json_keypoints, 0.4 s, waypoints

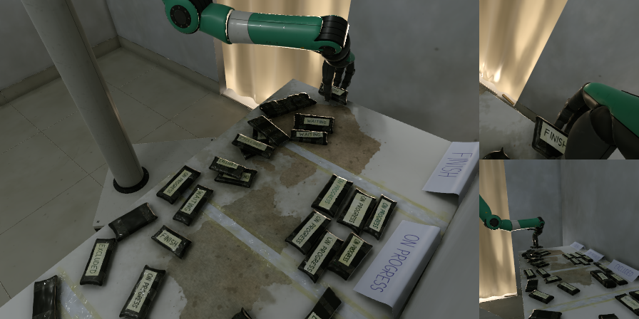R 667 -136 39, 0 0 -100, 68 74 0, 46, tips 21 22 153, 30 88 155, 6 89 155. Camera 363 -977 654, 0 69 -73, 100 -6 -6
{"arm": {"points": [667.0, -136.5, 159.0, 644.8, -160.5, 38.9, 689.7, -111.8, 39.1], "thumb": [21.3, 21.6, 153.2], "index": [30.2, 87.8, 155.1], "middle": [5.7, 88.6, 154.8]}}

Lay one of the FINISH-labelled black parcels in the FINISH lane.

{"arm": {"points": [667.1, -136.8, 202.3, 649.9, -155.0, 82.1, 684.6, -117.2, 82.4], "thumb": [22.5, 40.4, 150.2], "index": [29.9, 75.3, 152.6], "middle": [5.8, 82.2, 153.2]}}
